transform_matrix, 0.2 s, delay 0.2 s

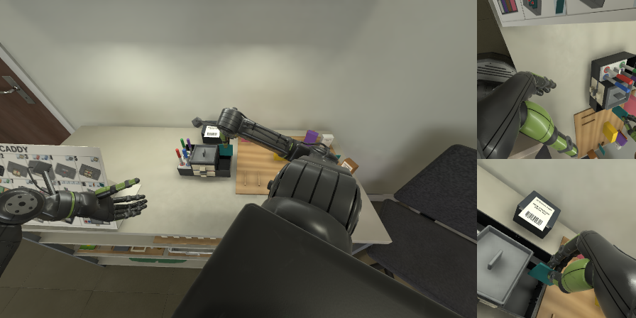R 393 -493 138, 9 1 -100, 50 -86 4, 0, tips 15 39 124, 23 53 125, 6 53 125, -10 43 56, -22 42 51. L 464 -144 182, -43 -88 -20, -28 -8 96, 96, tips 15 12 123, 21 -106 124, 4 -106 125, -13 -107 122, -28 -104 102. Base. Head -58 47. Camera 66 -70 620, 36 -58 -73, -85 -53 0
right matrix: 0.860 0.502 0.087 0.393 0.504 -0.864 0.008 -0.493 0.079 0.037 -0.996 0.138; gripper: 0.000; thumb: 0.015 0.039 0.124; index: 0.023 0.053 0.125; middle: 0.006 0.053 0.125; ring: -0.010 0.043 0.056; little: -0.022 0.042 0.051
left matrix: 0.858 -0.277 -0.433 0.464 -0.469 -0.076 -0.880 -0.144 0.211 0.958 -0.195 0.182; gripper: 0.096; thumb: 0.015 0.012 0.123; index: 0.021 -0.106 0.124; middle: 0.004 -0.106 0.125; ring: -0.013 -0.107 0.122; little: -0.028 -0.104 0.102
base: 0.000 0.000 0.000
head: -1.012 0.821

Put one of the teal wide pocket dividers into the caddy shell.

right matrix: 0.859 0.504 0.095 0.392 0.505 -0.863 0.013 -0.493 0.088 0.037 -0.995 0.133; thumb: 0.016 0.058 0.117; index: 0.021 0.043 0.121; middle: 0.005 0.044 0.121; little: -0.021 0.041 0.052
base: 0.000 0.000 0.001
